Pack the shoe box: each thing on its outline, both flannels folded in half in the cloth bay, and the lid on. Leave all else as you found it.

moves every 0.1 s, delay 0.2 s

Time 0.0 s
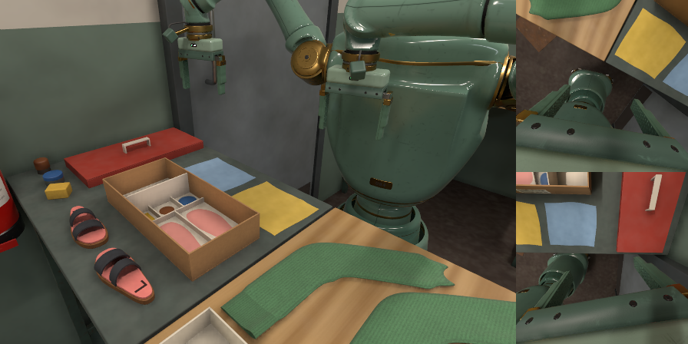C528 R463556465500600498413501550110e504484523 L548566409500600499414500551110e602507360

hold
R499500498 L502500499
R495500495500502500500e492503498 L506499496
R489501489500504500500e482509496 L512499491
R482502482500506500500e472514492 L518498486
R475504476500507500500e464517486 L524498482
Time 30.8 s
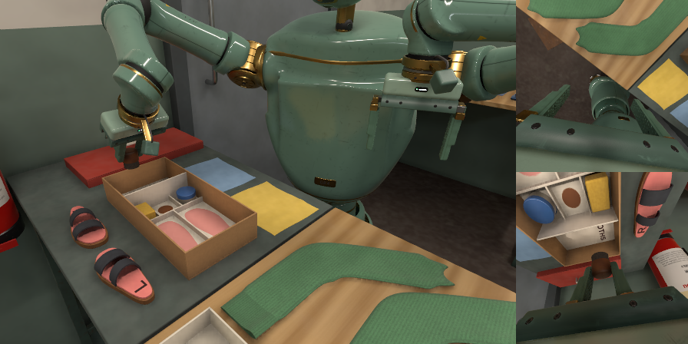C528 R437575401460582540430501429032e434504439 L566563380500600499406500535110e636512364

R522522492e501522480
R511526497e500520485
R505523499e498515492
R501516500e496512497
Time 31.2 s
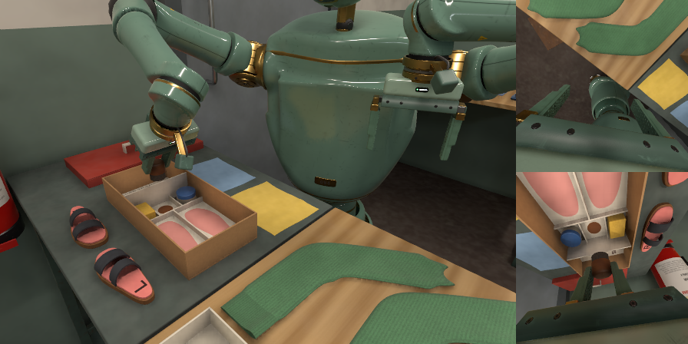C528 R449581396461582541430502429032e436511430 L565563380500600499406500535110e636512364

R500509500
R500504500
hold
hold
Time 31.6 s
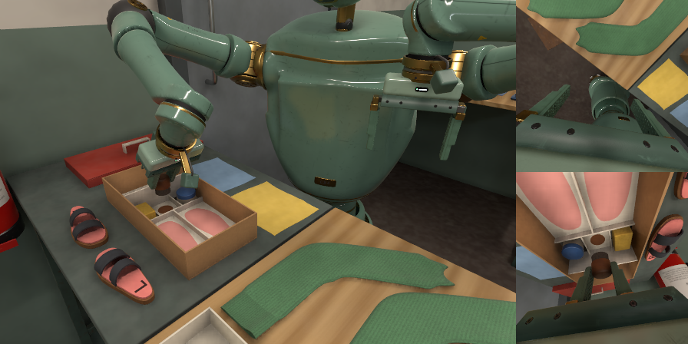C528 R449587395461583540430502429032e435514429 L565563380500600499406500535110e636512364

hold
R500502501
R500505501
R500509501
R499512500
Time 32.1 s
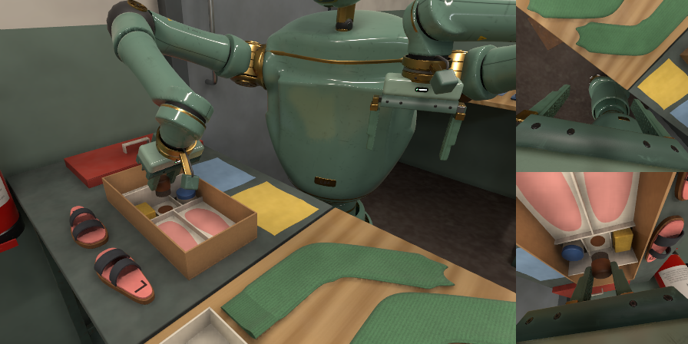C528 R449588395461583540430502429032e435515429 L566563380500600499406500535110e636512364

R499514500
R499515501
R500513501
R500510501
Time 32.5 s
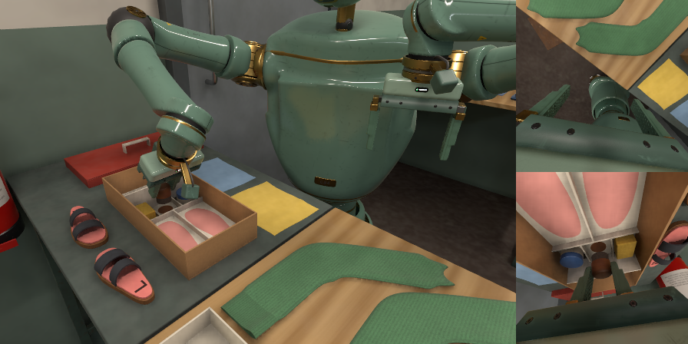C528 R449593395461583541430502429032e434518427 L565563380500600499406500535110e636512364

R501506501e498508499
R500504501
R500502501
hold
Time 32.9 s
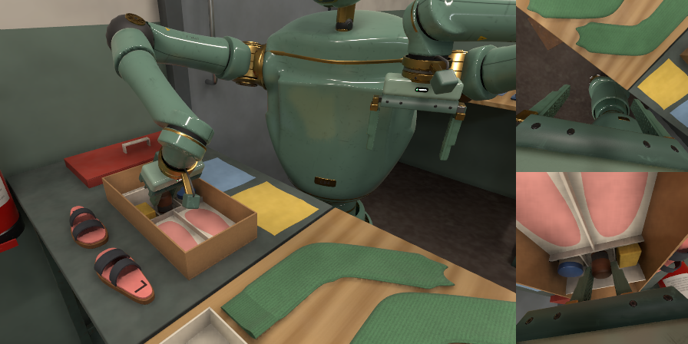C528 R449598395461583540430502429032e434521427 L565563380500600499406500535110e636512364

hold
hold
R500499501500501500514
R500499501500501500505
hold
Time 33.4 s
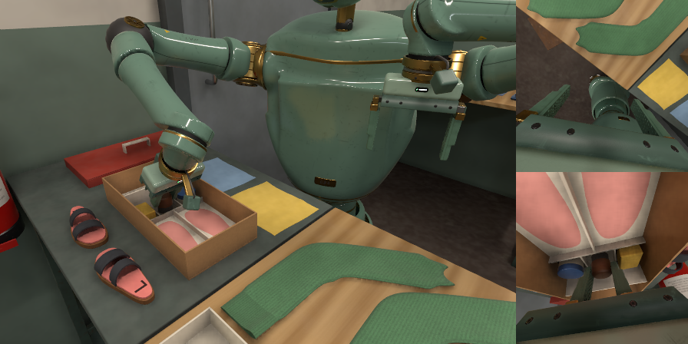C528 R449598396461583540430502429032e434521427 L565563380500600499406500535110e636512364

hold
hold
hold
R502495499
R504489496
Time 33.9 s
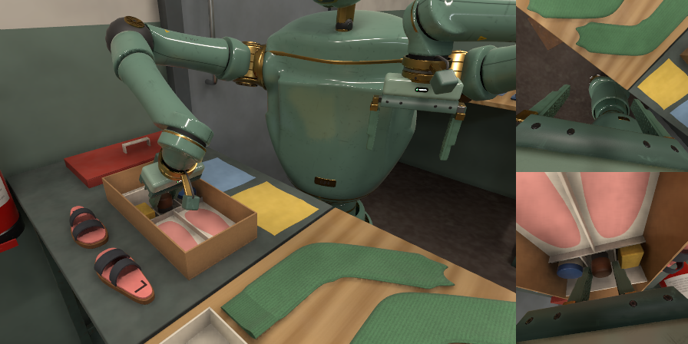C528 R449598396462583541429502430037e434521427 L565563380500600499406500535110e636512364

R506479493e505490498
R507472491500499500500e503492500
R503473491500493497500e498495505
R497479493500488495540e494498509
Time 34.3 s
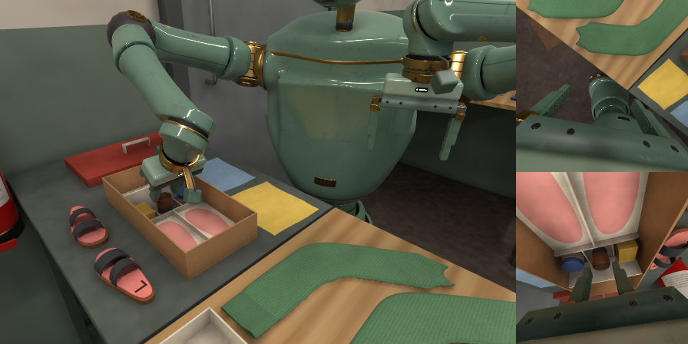C528 R451590393461583540430502429037e435518426 L566563380500600499406500535110e636512364

R494483494500485493540e491500512
R493484493500484493540e491501512
R492486493500484493516
R491487493499484493500
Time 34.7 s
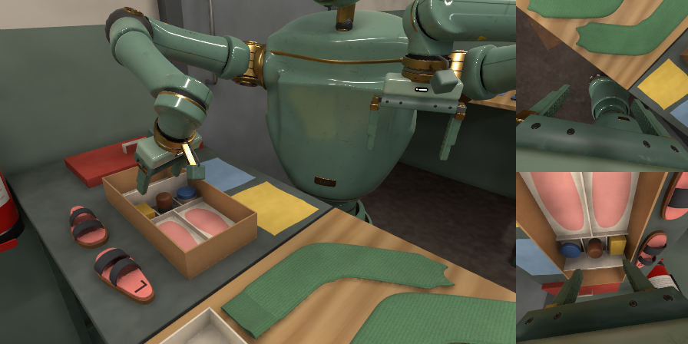C528 R449582390462587532446508416081e432518431 L565563380500600499406500535110e636512364

R489489494499484493500e492500513
R488491495500484493500
R488492495500484493500
R488494494499485493500e492503513
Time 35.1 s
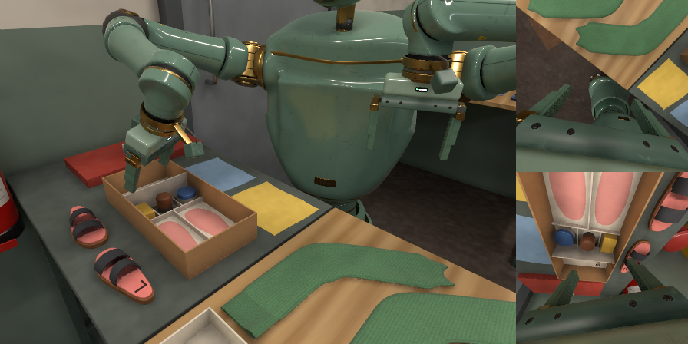C528 R444577387465591522471512405089e428518436 L566563380500600499406500535110e636512364

R486497494499485493500e493503512
R484499495500484493500e493504512
R483501495500484493500e492506514
R482501495499484493500e493505513
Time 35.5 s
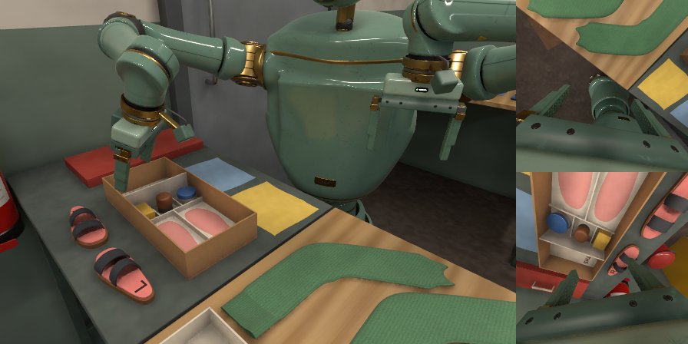C528 R438576384470594516492514401089e425520441 L566563380500600499406500535110e636512364

R483502495499484493500e494504512
R484502494499484493500e495504510
R484501494499484493500e495505510
R485502495499484492500e496504508
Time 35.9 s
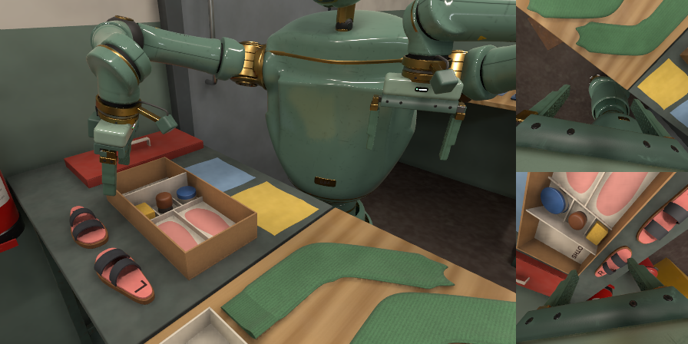C528 R431577382478597509516513402089e422522446 L566563380500600499406500535110e636512364

R484502495499484492500e497502507
R484501495499484493500e498501505
R485503496499484493500e498502504
R486505496499484493500e499501502
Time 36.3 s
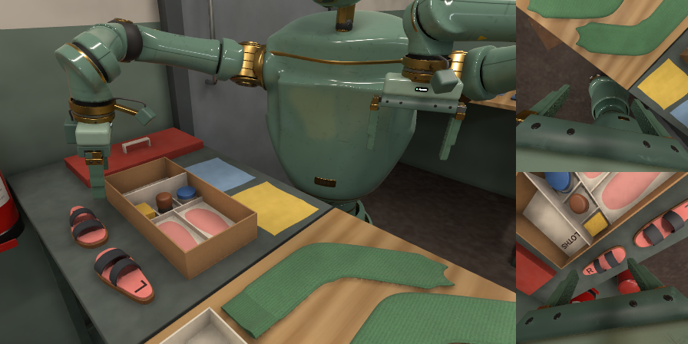C528 R424578379487599504540509409089e421523449 L565563380500600499406500535110e636512364

R488506496499484493500e499503501
R490508497499484493500e499504499
R488517497500488495500e500505497
R487524497500492497500e500506497
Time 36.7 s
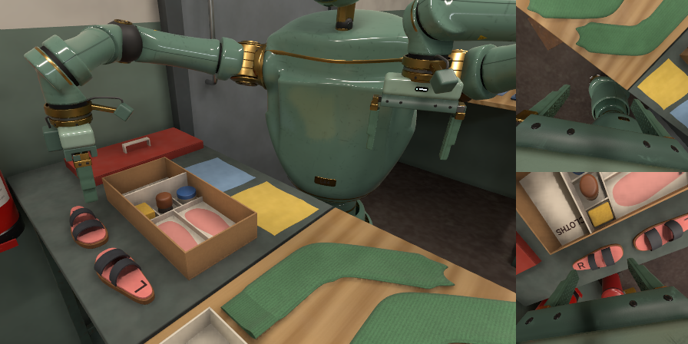C528 R418582377499600502562502422089e421525449 L566563380500600499406500535110e636512364

R492529499e501503495
R497531501e500505496
R500526501499500500500e500503497
R500522501e501500498
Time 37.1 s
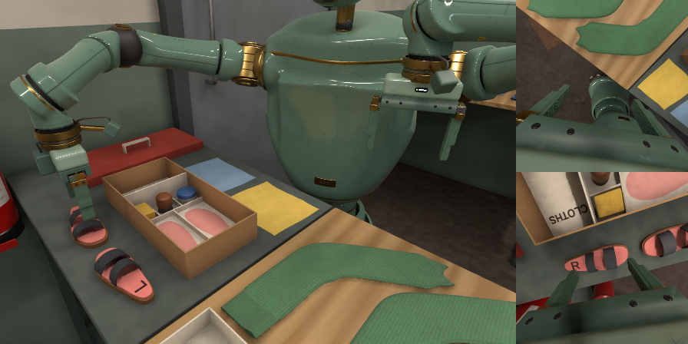C528 R415594377500600502566501425089e421526447 L565563380500600499406500535110e636512364

R500514500e501500497
R500508500
hold
hold
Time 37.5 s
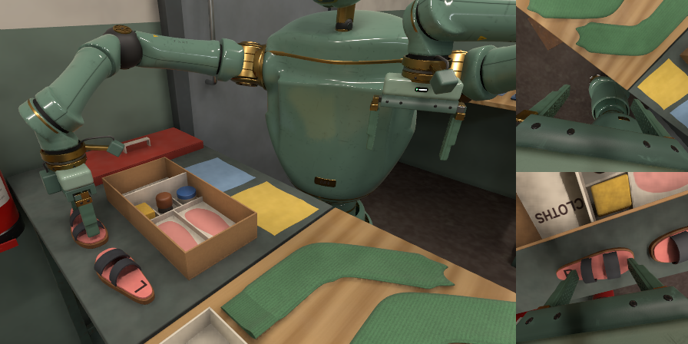C528 R415600377501600502566501425089e421527446 L566563380500600499406500535110e636512364

hold
R500499501500500500469
hold
hold
hold
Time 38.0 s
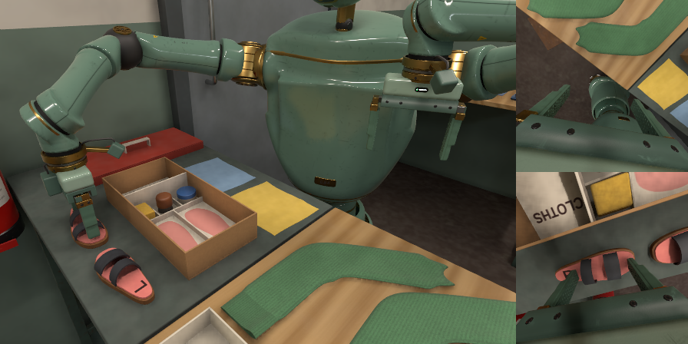C528 R415600377501600501566501425063e421527446 L565563380500600499406500535110e636512364

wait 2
R501497500
R500493500
R500487501
R500482501
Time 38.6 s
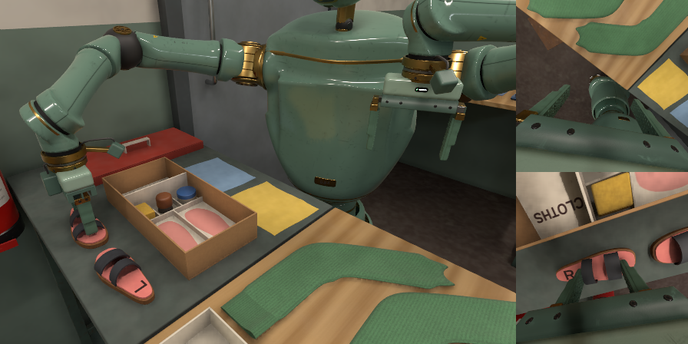C528 R415599377501600502566501425063e421527446 L565563380500600499406500535110e636512364

R500477501
R500474500
R500473500
R501474501
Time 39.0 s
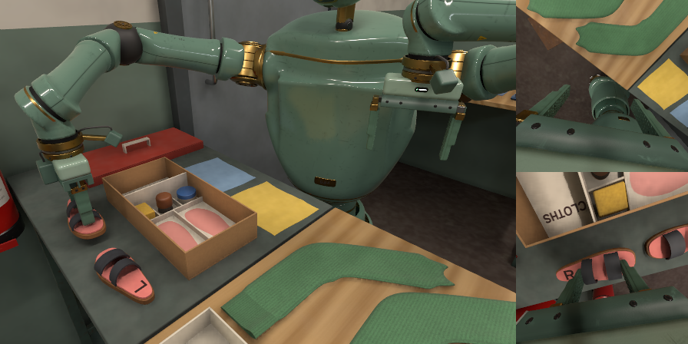C528 R414590377501600501566501425063e422523448 L565563380500600499406500535110e636512364

R501479501
R500485500
R500492500
hold
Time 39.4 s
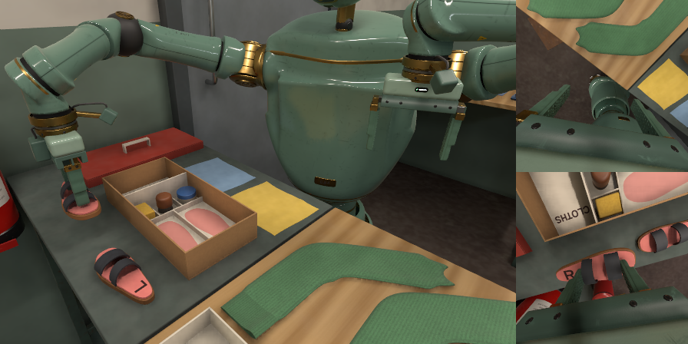C528 R415582377501600501566501425063e423519448 L565563380500600499406500535110e636512364

hold
hold
R503498501500504500500
R505498501500508500500
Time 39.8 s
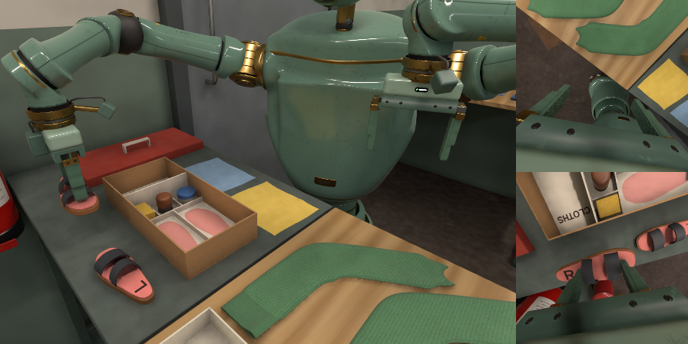C528 R415581377501600502566501425063e423519448 L565563380500600499406500535110e636512364

R509497501500513500500
R512497501500516500500
R513497501500518500500
R512498501500519500500
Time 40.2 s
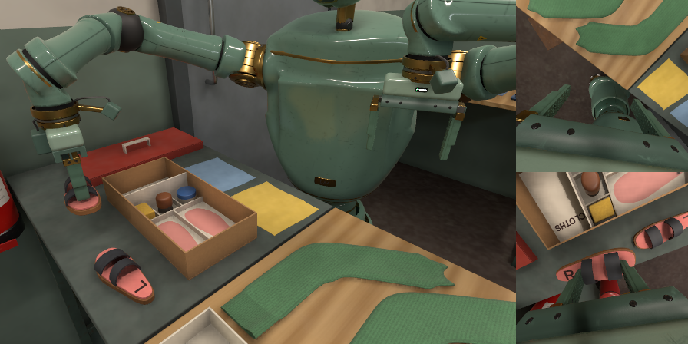C528 R419580377501600501549501413063e423517449 L565563380500600499406500535110e636512364

R512497501500519500500e501497500
R512497501500519500500e502495499
R511497501500518500500e503493499
R512496501500518500500e503493499
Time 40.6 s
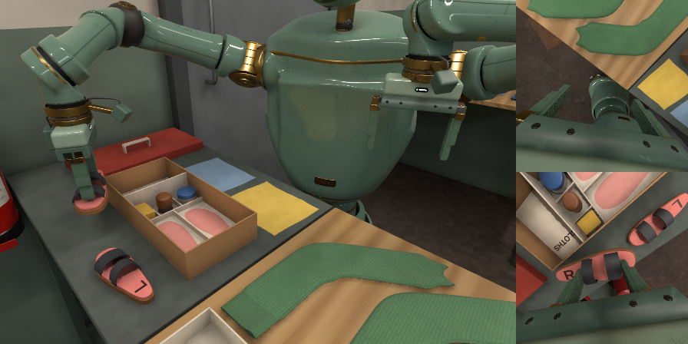C528 R423580377501600501526501404063e424514449 L565563380500600499406500535110e636512364

R512497502500518500500e503493499
R512497501500519500500
R512497501500519499500
R513497501500518499500
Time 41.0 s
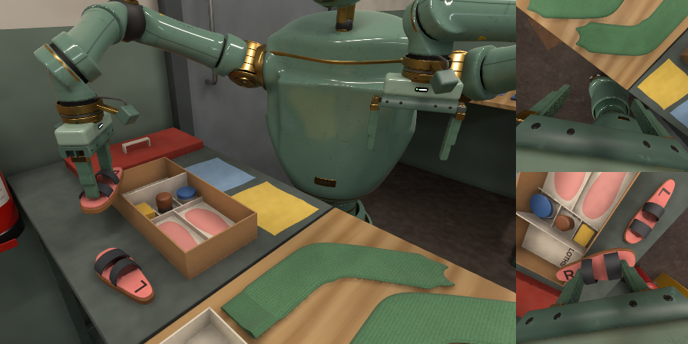C528 R429578378501600501496501400063e425511449 L565563380500600499406500535110e636512364

R513497502500518500500
R512497502500518500500
R511497502501519500500
R512498501501519500500e503496498
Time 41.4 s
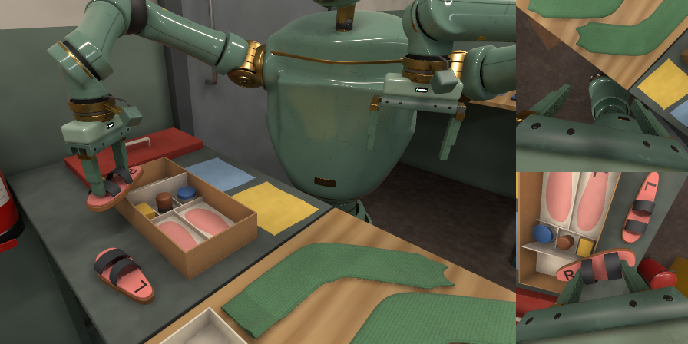C528 R433578378502600500472501404063e427507448 L566563380500600499406500535110e636512364

R513498501500518500500e500500500
R513498501500518500500e501498500
R512497502500518500500e502497499
R513497502500519500500e501499499
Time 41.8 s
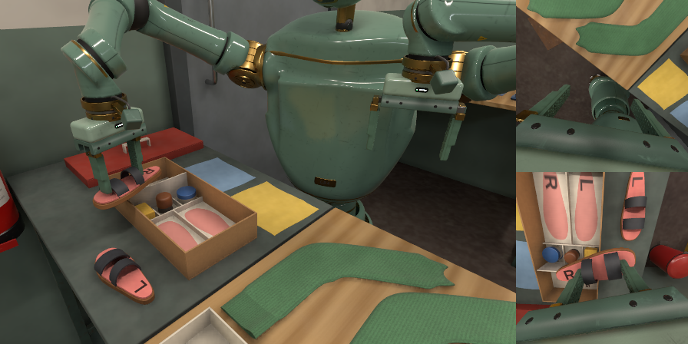C528 R439577378502600500447501415063e428506448 L565563380500600499406500535110e636512364

R512498502500519500500e501498500
R512499503500518500500e501498500
R513499503500518500500e501499499
R514499502500518499500e502498498
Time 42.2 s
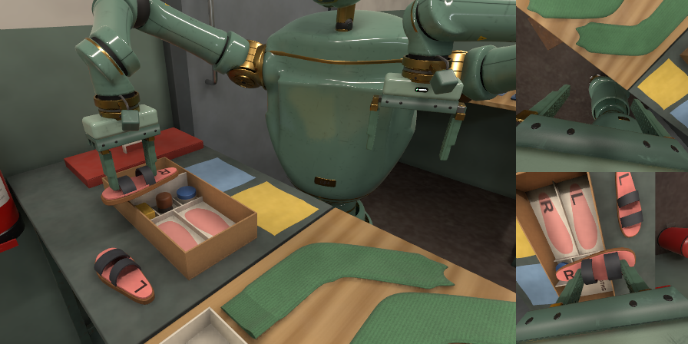C528 R444577379501600500426501433063e429505447 L565563380500600499406500535110e636512364

R514499501500519499500e502498498
R514499502500519500500e501499499
R514499503500518500500e500501499
R513499503500518500500e499502499
